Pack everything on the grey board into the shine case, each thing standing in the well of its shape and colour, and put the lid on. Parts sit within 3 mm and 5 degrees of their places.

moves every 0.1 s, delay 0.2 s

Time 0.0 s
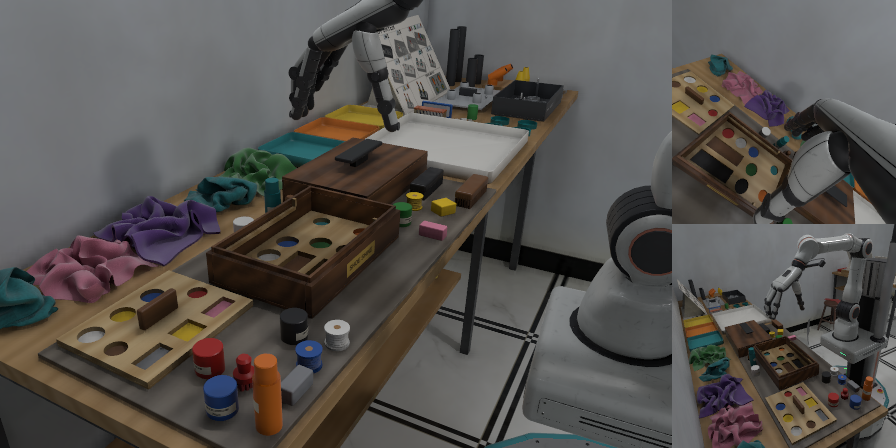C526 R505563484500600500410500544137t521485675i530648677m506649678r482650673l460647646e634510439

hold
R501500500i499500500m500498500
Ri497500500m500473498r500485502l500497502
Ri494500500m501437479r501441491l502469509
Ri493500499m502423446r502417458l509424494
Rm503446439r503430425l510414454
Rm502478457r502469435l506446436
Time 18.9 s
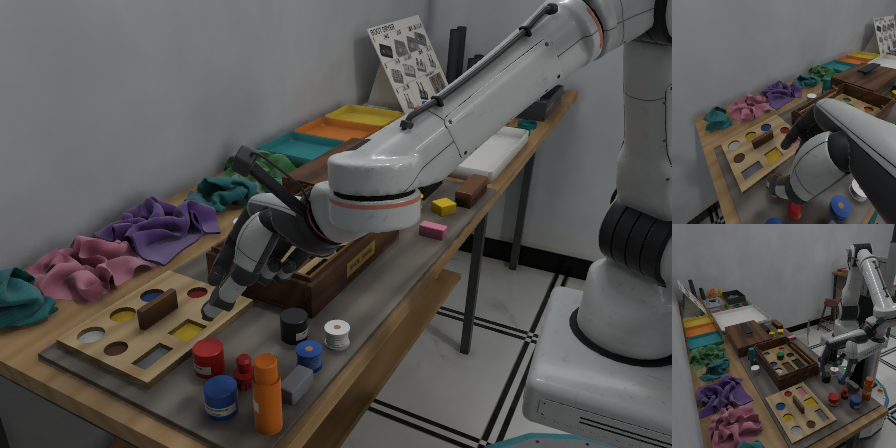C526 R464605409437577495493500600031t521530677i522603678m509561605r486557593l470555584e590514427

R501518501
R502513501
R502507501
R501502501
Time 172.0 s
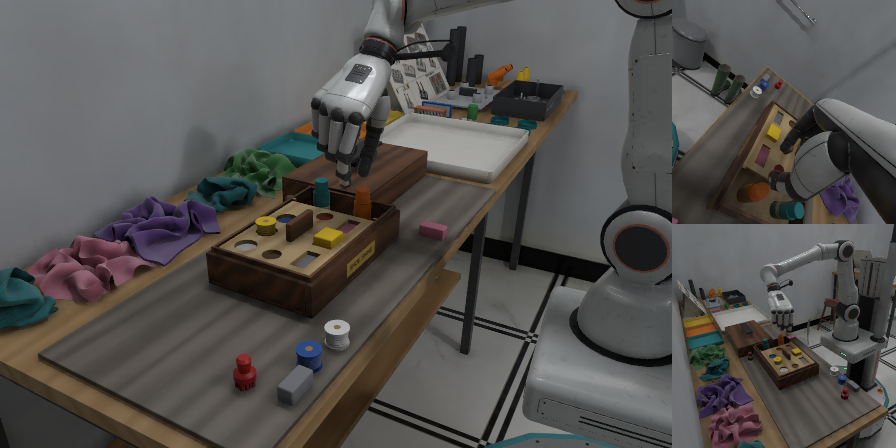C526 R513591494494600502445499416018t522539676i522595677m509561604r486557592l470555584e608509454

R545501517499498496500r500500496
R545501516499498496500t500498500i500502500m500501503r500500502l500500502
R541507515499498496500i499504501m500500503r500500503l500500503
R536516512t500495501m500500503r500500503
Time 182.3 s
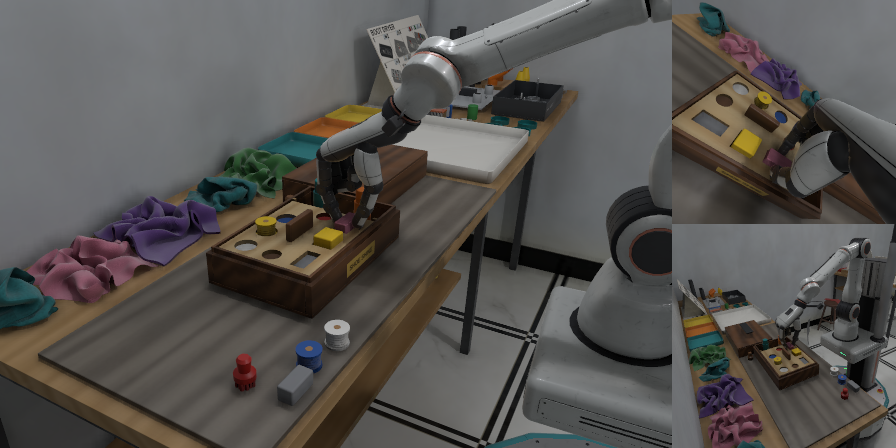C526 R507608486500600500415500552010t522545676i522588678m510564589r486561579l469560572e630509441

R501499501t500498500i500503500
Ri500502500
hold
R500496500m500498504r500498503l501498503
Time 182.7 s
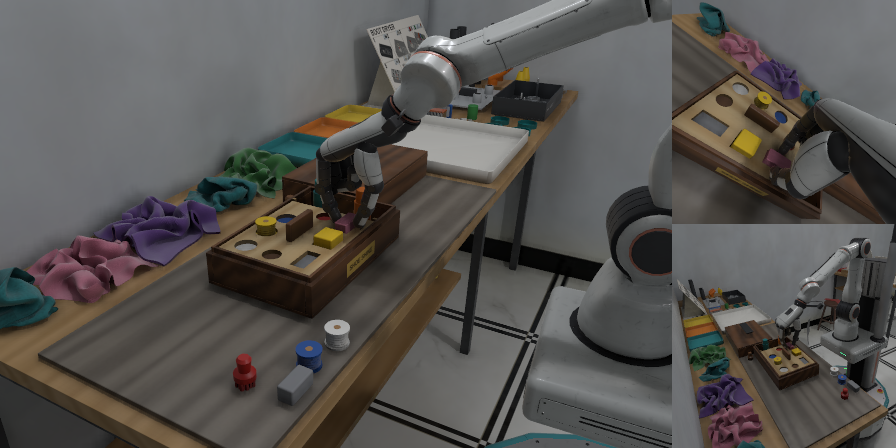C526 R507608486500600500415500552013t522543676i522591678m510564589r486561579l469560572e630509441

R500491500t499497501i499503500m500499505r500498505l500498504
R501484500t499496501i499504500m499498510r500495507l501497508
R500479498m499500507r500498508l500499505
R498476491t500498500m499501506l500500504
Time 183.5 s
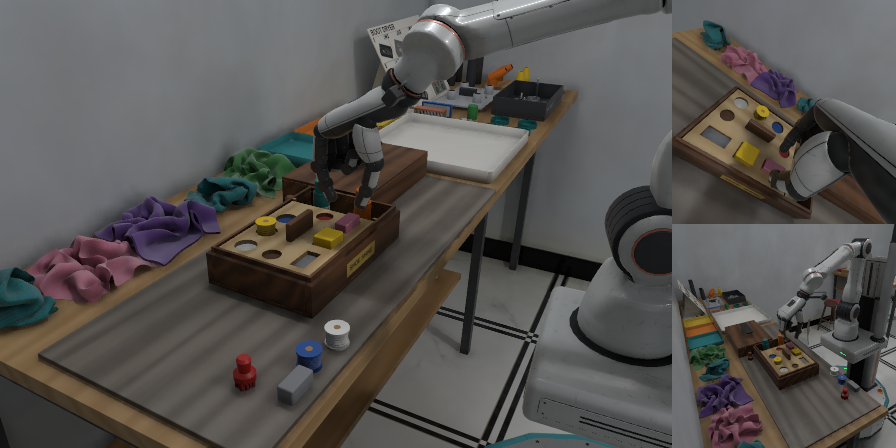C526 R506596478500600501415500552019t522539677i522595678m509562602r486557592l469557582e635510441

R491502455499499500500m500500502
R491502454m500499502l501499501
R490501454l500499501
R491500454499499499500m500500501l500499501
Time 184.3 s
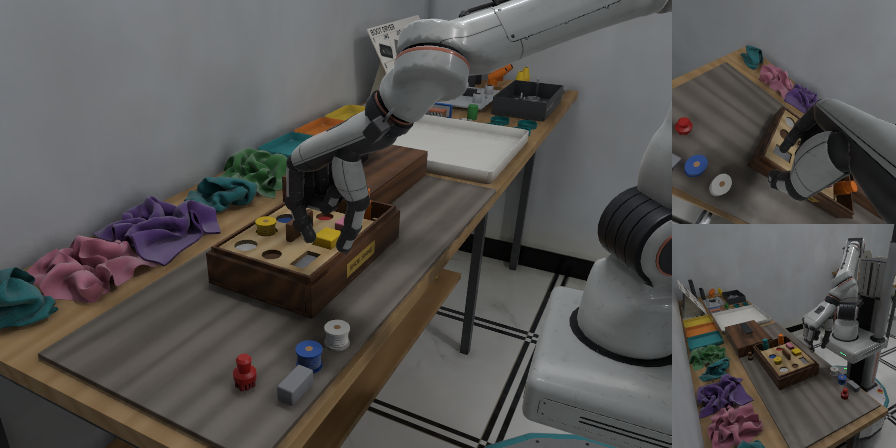C526 R498596438500600501414499552019t521539677i522595678m509562605r486557593l470555584e626508447

R491501456
R491501455498499500500
R492501455
R492502456499499500500
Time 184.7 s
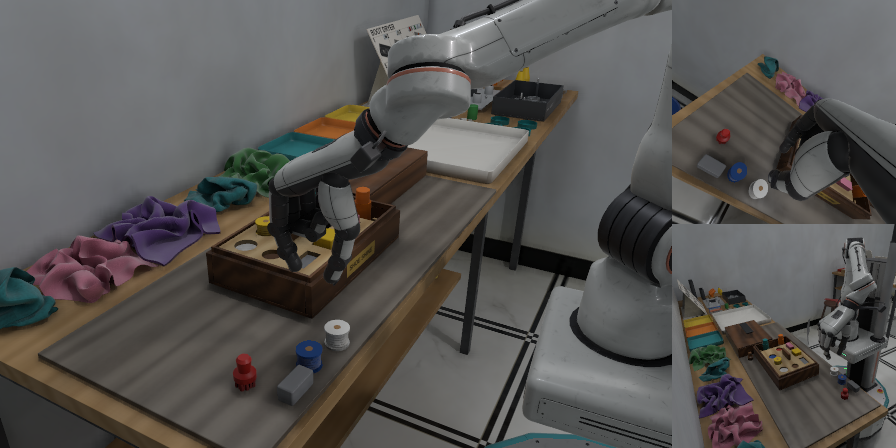C526 R493597418500600501414500551019t521539677i522595678m509562605r486557593l470555584e616508444

R491506459
R493517470499499500500
R496527481
R499532492
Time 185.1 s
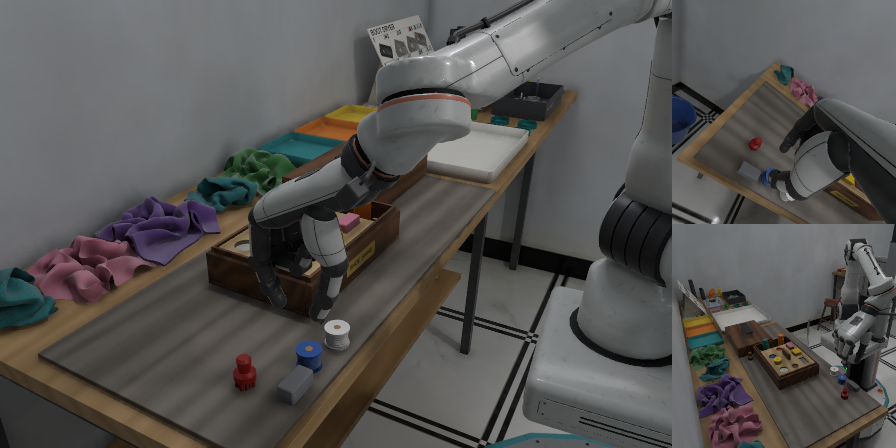C526 R490600400500600501414500550019t521539677i522595678m509562605r486557593l470555584e606509438

R501532499
R501527502
R501523502
R501517501
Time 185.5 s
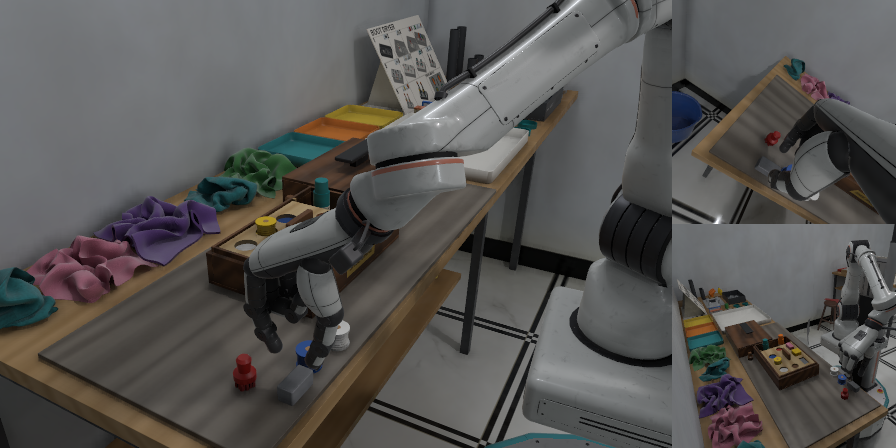C526 R489615398500600501413500550019t521539677i522595678m509562605r486557593l470555584e601510434

R501513501
R501509501
R501508501
hold
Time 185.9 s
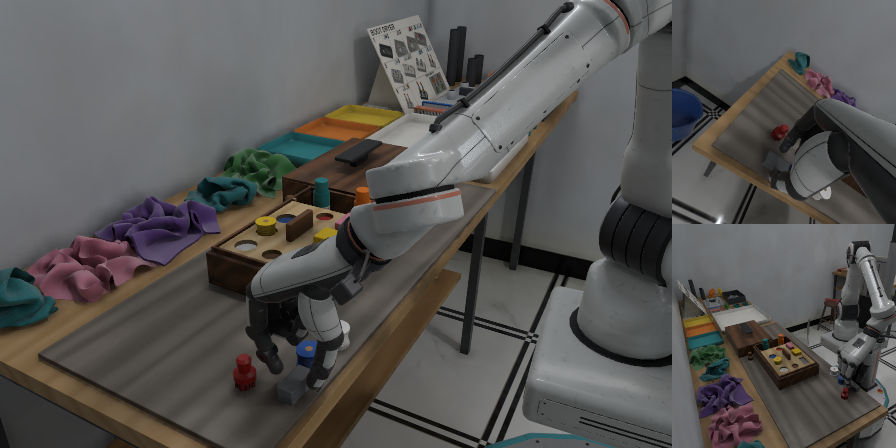C526 R489621398500600500413500550019t521539677i522595678m509562605r486557593l470555584e599511433

R501501501
hold
hold
R500499502t500502500i500497500
R500500503t500504499i500496499m500500499r500500499l500500499
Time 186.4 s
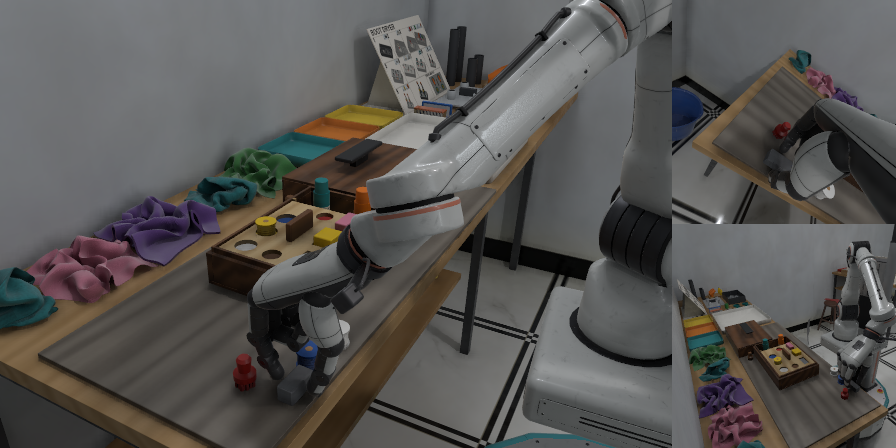C526 R489622398500600500413500550019t521539677i522595678m509562605r486557593l470555584e599511433

Rt500503500i500498500m499500500r500500501l501500500
Rt500505500i500495500
Ri500496500m500500501l500500501
Rt500504500i500495500
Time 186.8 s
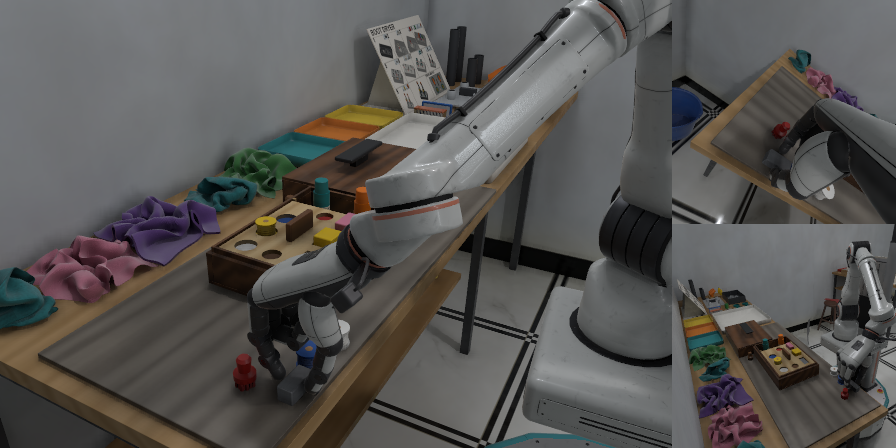C526 R489622399500600500413500550012t522543677i522591678m508562605r486557594l470555584e599511433

Rt500504500i500495500
Rt499500500i500495500
Rt500502499i500498499m500500499r500500499
Rt501506498i501495498m500500496r500501496l501500497
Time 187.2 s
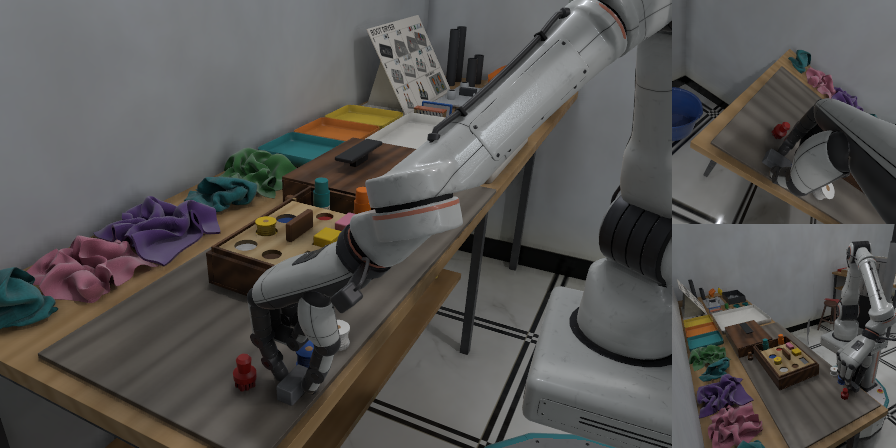C526 R489622399500600500413500550009t521544677i522587679m509562606r486557594l469555585e599511433

Rt501509498i501494498m500499495r500500496l501501496
Rm500500495r500500496
Rm500500495r500500496l501501496
Ri501493498m500500495r499500496
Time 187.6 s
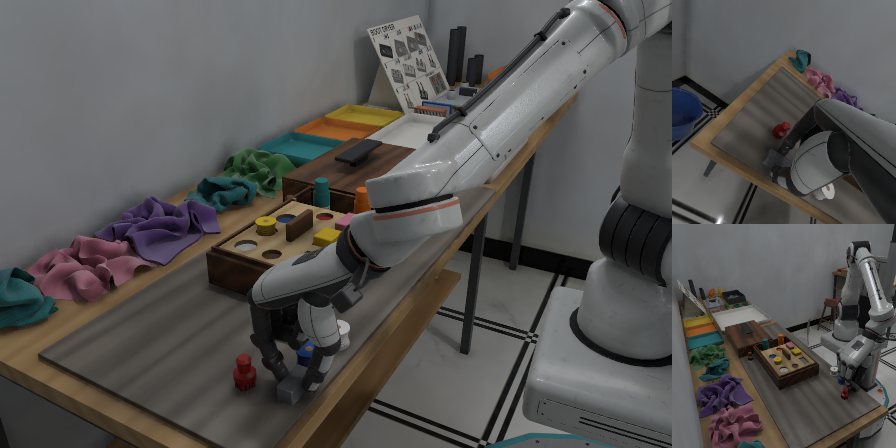C526 R489622399500600500413500550007t522546676i522587678m509561601r486557590l470556581e599511433

Rm500500496r499500496l501501497
Rm500500496r500501496l500501497
R501498501m500500496r500501496l500501497
R501495501m500500496r500501496l500501497
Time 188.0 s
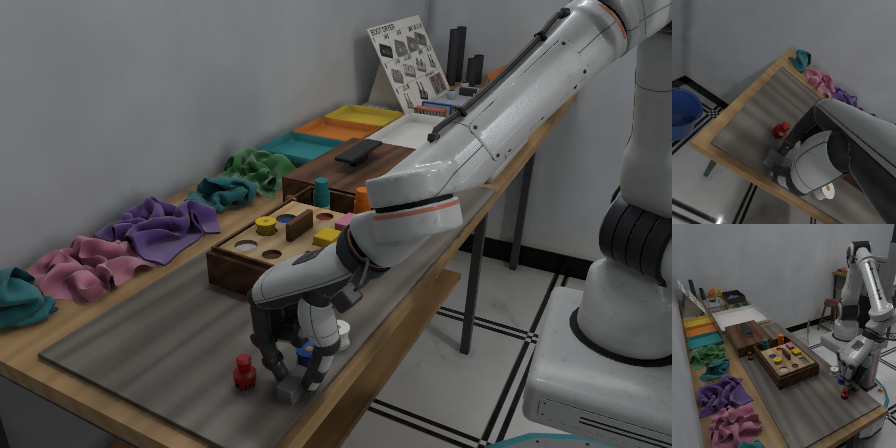C526 R489622399500600500413500550007t522546677i522587678m509562595r486558584l470558577e599511433

R501491501m500501496r500501497l500501497
R501484501
R501477501m500502498r499502498l500501498
R501468501
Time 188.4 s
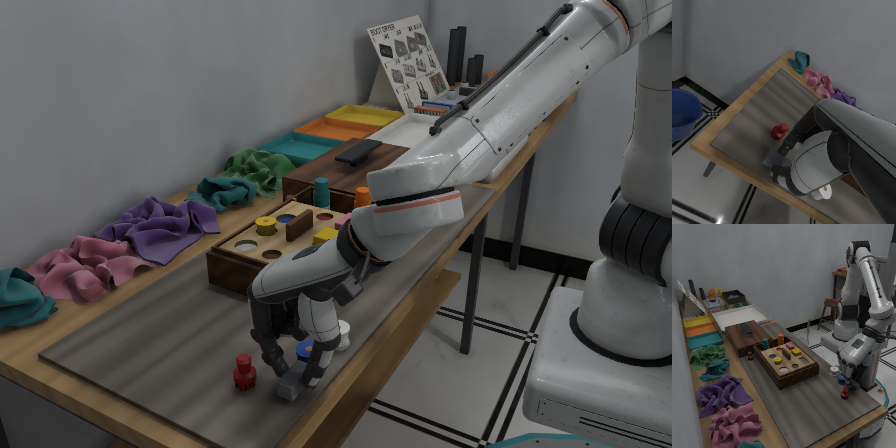C526 R489619399500600500413500550008t522546677i522587678m510563590r486559581l469559573e601510434

R501463502
R500460508
R500463517
R501475531
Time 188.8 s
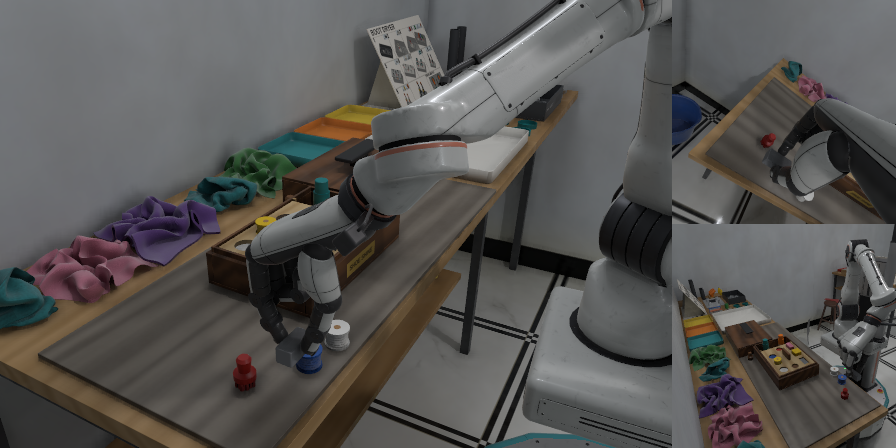C526 R489601401500600500413500550008t522546677i522587678m510564589r485560580l469560572e606509438

R501488543
R502498548
R502499549
R502499549
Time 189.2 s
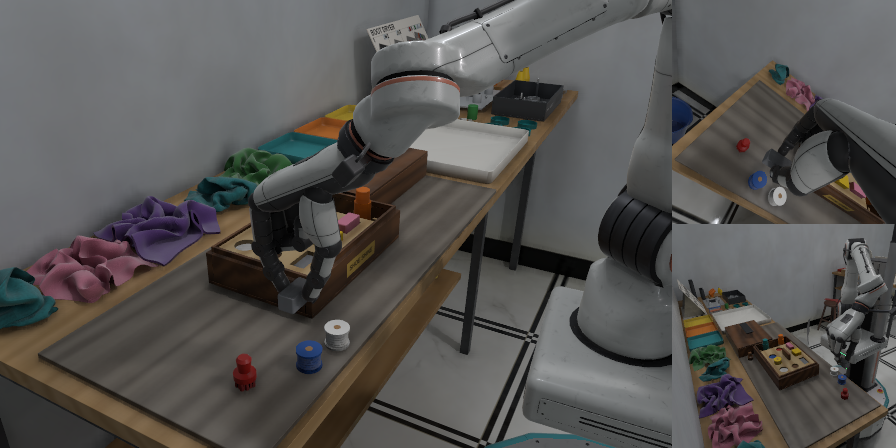C526 R490597417500600500413501550008t522546677i522587678m510564589r485560580l469560572e613508443

R501499548
R502499548
R502499548501501500500
R502501544
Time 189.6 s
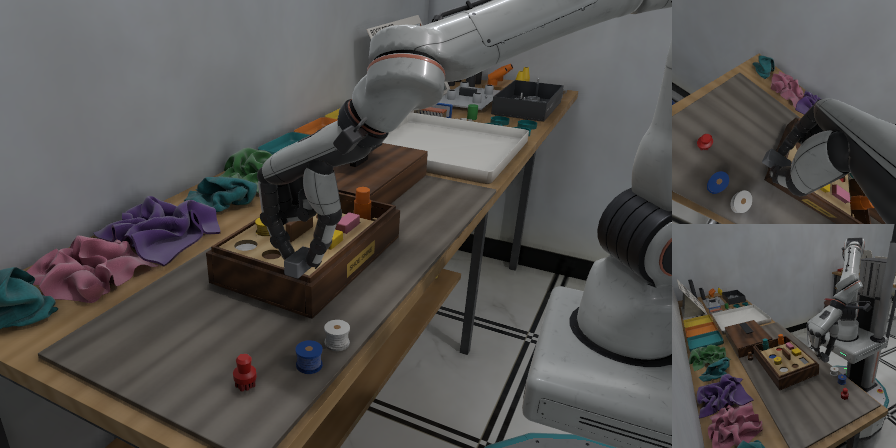C526 R490597438501600499413501550008t522546677i522587678m510564589r485560580l469560572e619508445

R502504538
R502511527
R501516516
R501516507
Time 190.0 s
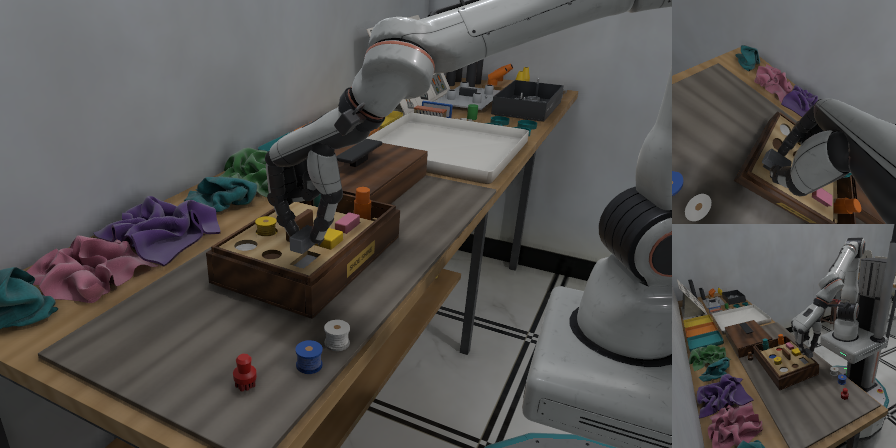C526 R490600455501600499414501550008t522546677i522587678m510564589r485560580l469560572e621508445

R501510502
R501504500
R501501500
hold
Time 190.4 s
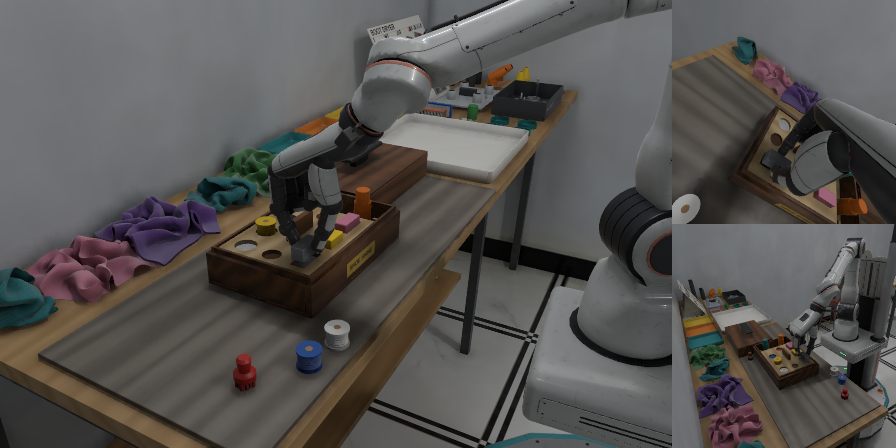C526 R490604456501600500414501550008t522546677i522587678m510564589r485560580l469560572e620508445

hold
R500500501
R500502502
R500502502500501500500
R500502502
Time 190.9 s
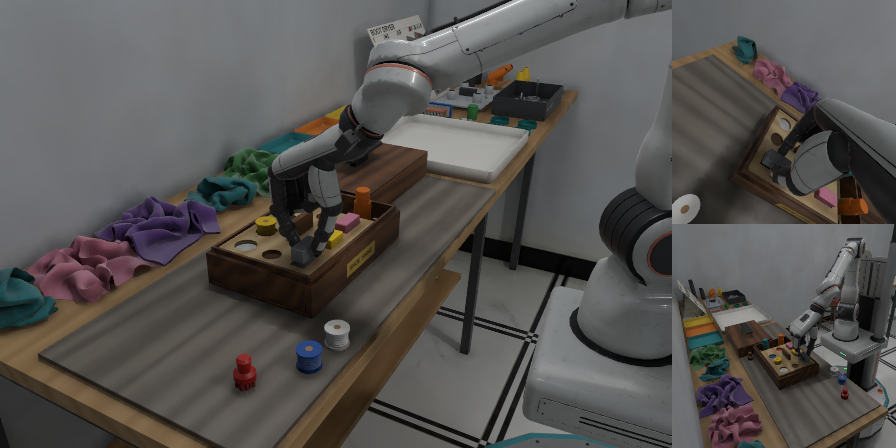C526 R490605456501600500414500551008t522546677i522587678m510564589r485560580l469560572e619508445

hold
R501501501
hold
R501501501
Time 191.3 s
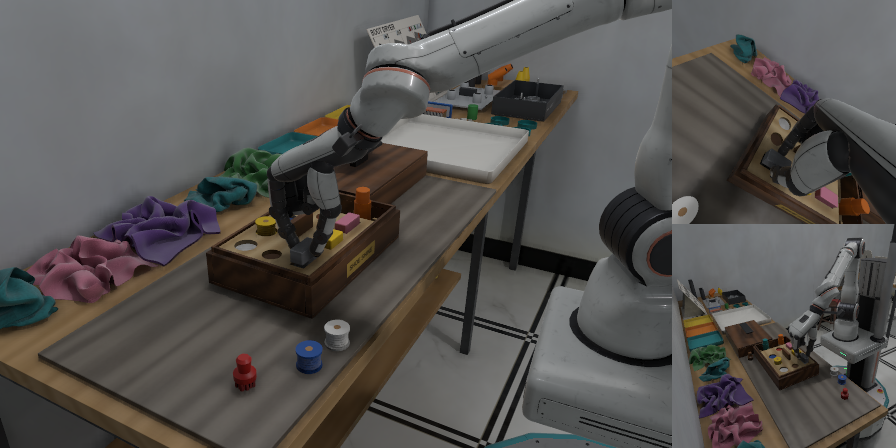C526 R490606456501600500414500551008t522546677i522587678m510564589r485560580l469560572e619508445

hold
R500501500
R500501500
hold
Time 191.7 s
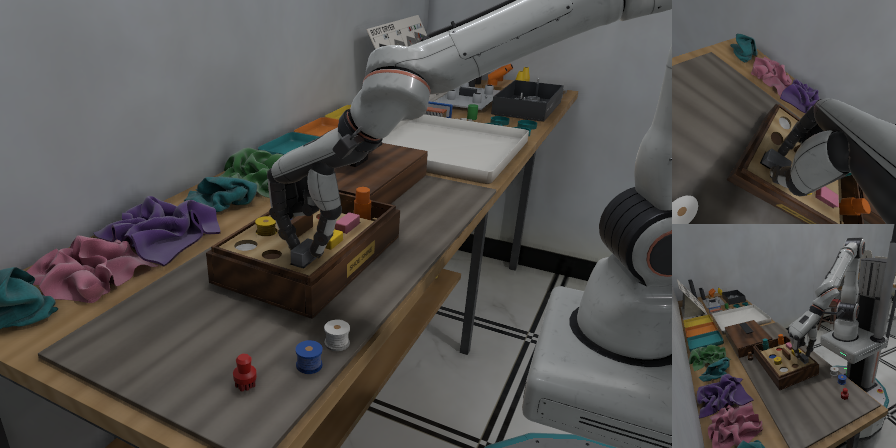C526 R490606457501600500414500551008t522546677i522587678m510564589r485560580l469560572e618508445

R501501501
R501502501
R501502500
hold
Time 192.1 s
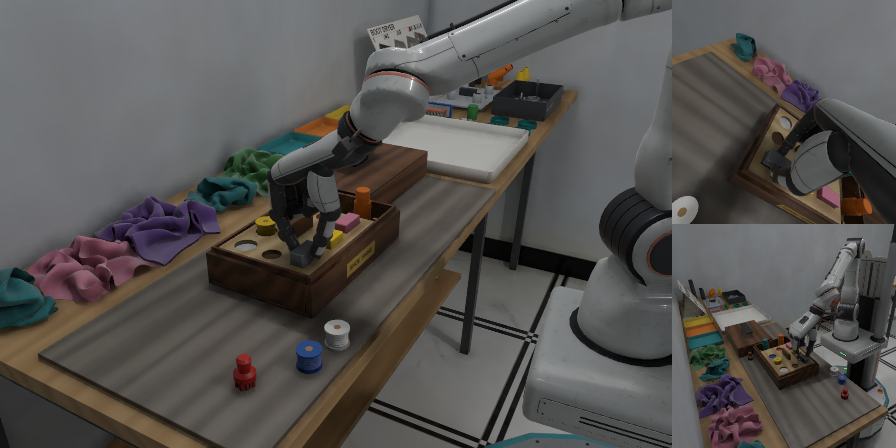C526 R490607457501600500414500551008t522546677i522587678m510564589r485560580l469560572e618508445

R501500500
hold
R500500501
R500500501
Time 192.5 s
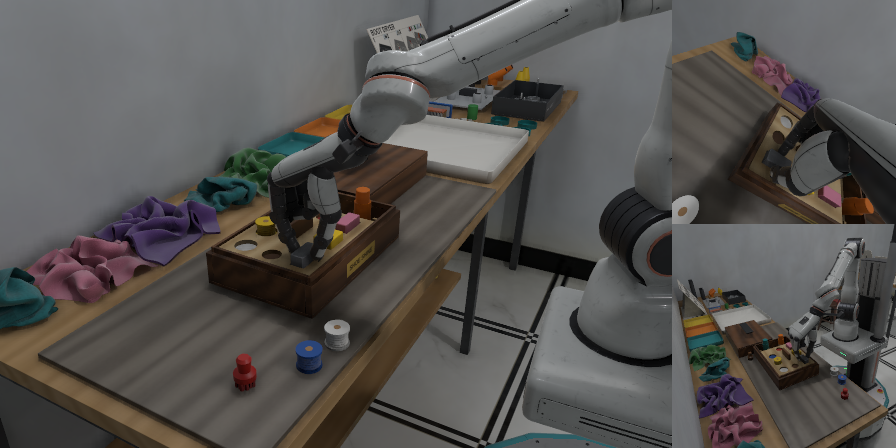C526 R490608456501600500414500551008t522546677i522587678m510564589r485560580l469560572e618508445

hold
R501500500
hold
hold
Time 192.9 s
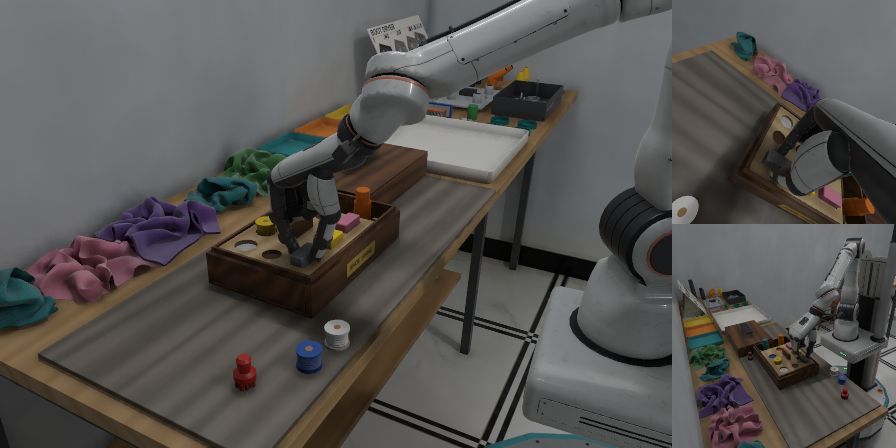C526 R490608456501600500414500551008t522546677i522587678m510564589r485560580l469560572e618508445

hold
Rt501504499i500497499
Rt500501500i500499500
Rt500499500i500501500
Rt500498500i500501500
R501499501t500498500i500502500
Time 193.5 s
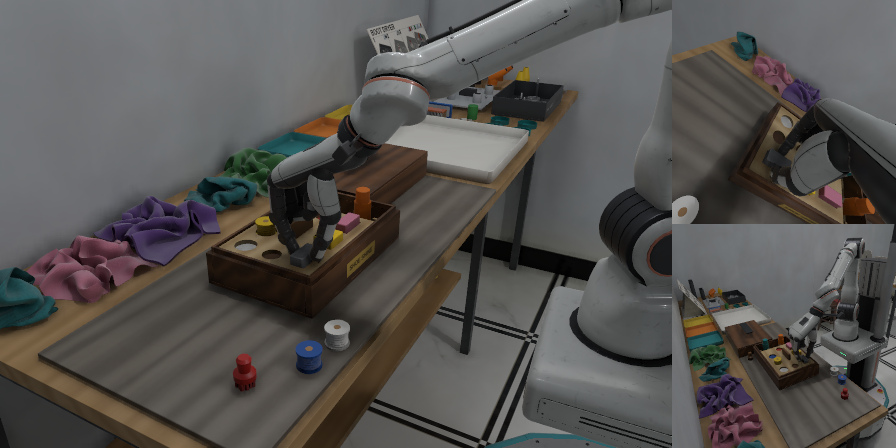C526 R490608456501600500414500551011t522545677i522589678m510564589r485560580l469560572e618508445

Rt500497500i500503500
Rt500497500m500500501r500500501l500500501
Rm500501505r500497504l500500504
Ri499501500m499498509r500498509l501497507
Rm500495508r500499506l502495506
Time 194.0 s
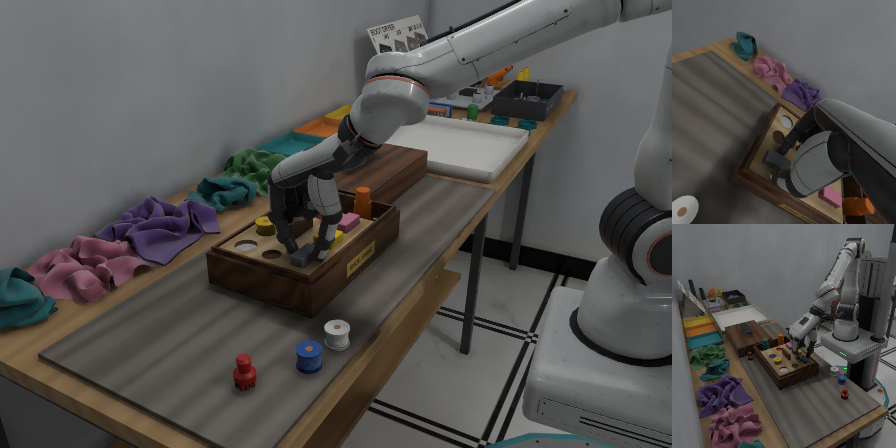C526 R490608457501600500414500551015t521542677i522591678m510564590r486560580l468560573e618508445

Rm499498508r500500504l501497506
Rm500500507r500500503l501499505
hold
Rr500500503
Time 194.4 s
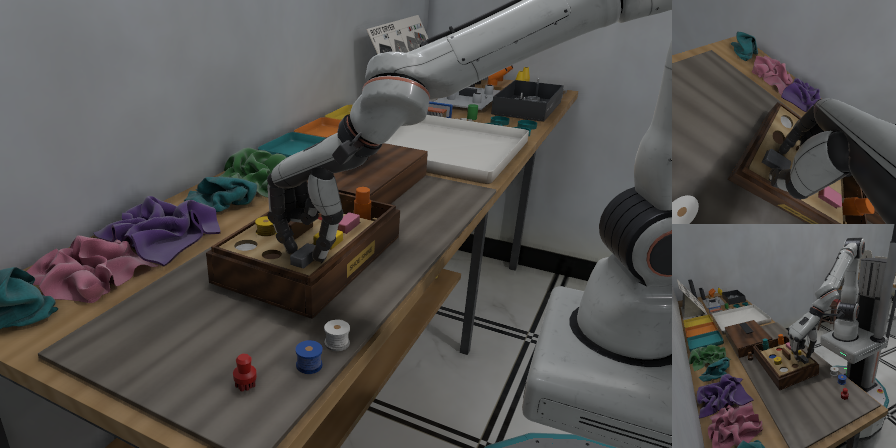C526 R490608457501600500414500551015t521541677i522593678m509561602r486558589l470555582e618508445

Rm500501502r500500503l500500501
R500497500
R500494500r500500502
R501488501
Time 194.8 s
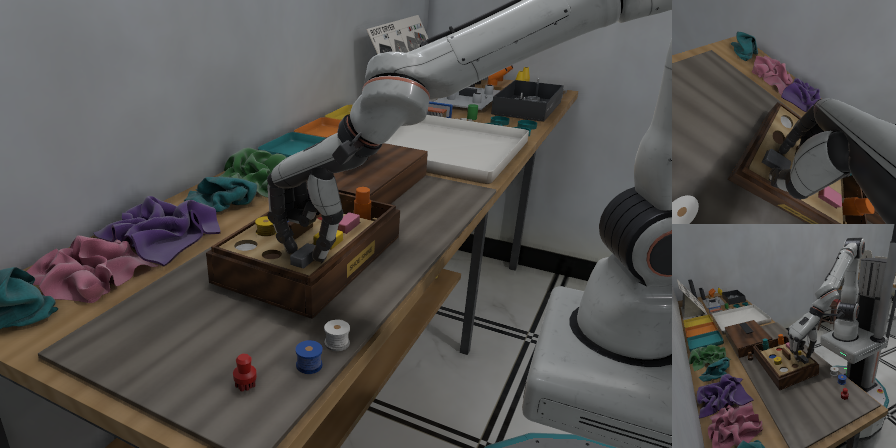C526 R490607456501600500414500551015t521541677i521592678m509562605r486557593l470555584e618508445

R501482501
R501478497500499500500t500497500i500503500
R502475489500497500500
R503479477500493500500t500497500i500502500
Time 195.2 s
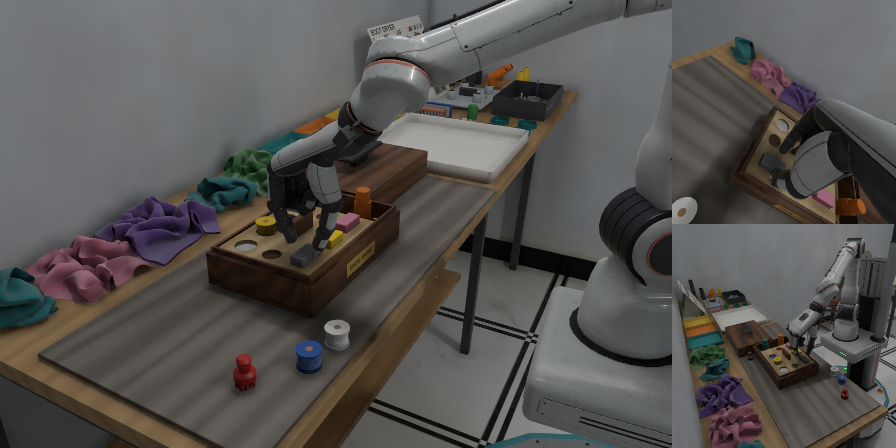C526 R490600455500600500414500550017t521540677i522594678m509562606r486557594l470555584e620508445

R503490464500488500500
R503499457500486500500t500497500i500503500
R504501455499485500500
R504500456499485500500t500496500i499504500
